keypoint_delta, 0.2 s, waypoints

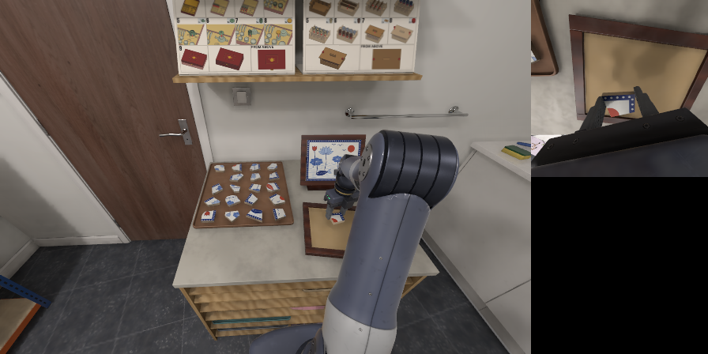R 267 579 487, -1 100 0, 95 1 31, 53. Base. Camera 1492, 0 63 77, 100 0 0

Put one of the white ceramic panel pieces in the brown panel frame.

R528500496510500510494499489 B500500500
